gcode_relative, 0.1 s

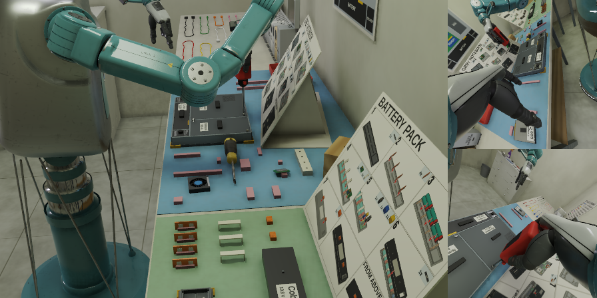R 532 -136 189, -7 11 -99, 7 99 10, 35, tips 16 13 124, 22 64 125, 4 64 125. L 396 273 170, 1 0 -100, -37 93 0, 62, tips 15 5 125, 15 -99 126, 6 -43 74. Base. Camera 31 -1435 624, 28 85 -45, 94 -34 -5

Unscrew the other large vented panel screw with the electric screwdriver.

T1 G91 G1 X0.0 Y0.0 Z0.0 A0.0 B0.0 C0.0 S20.6
